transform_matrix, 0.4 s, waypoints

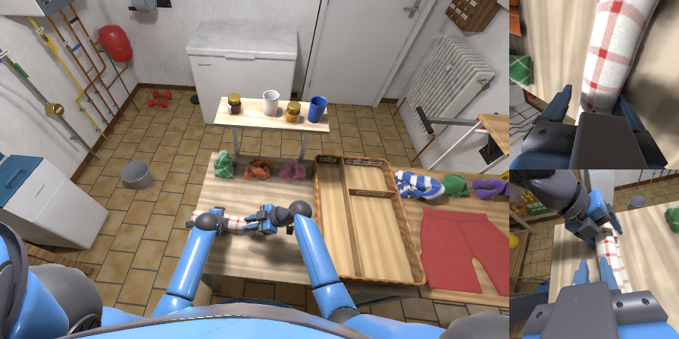R 419 65 123, 0 77 -64, 100 0 0, 23. L 459 188 37, 44 0 -90, -90 0 -44, 80. Base. Head 6 54. Camera 103 7 918, 58 6 -81, 10 -99 0
right matrix: -0.003 1.000 0.001 0.419 0.644 0.002 0.765 0.065 0.765 0.003 -0.644 0.123; gripper: 0.023
left matrix: 0.002 -0.897 0.442 0.459 -1.000 0.000 0.003 0.188 -0.003 -0.442 -0.897 0.037; gripper: 0.080
base: 0.000 0.000 0.000
head: 0.100 0.946

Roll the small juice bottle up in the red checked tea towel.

right matrix: -0.003 1.000 0.001 0.418 0.644 0.002 0.765 0.065 0.765 0.003 -0.644 0.123
left matrix: 0.002 -0.897 0.442 0.457 -1.000 -0.001 0.003 0.187 -0.002 -0.442 -0.897 0.034; gripper: 0.074
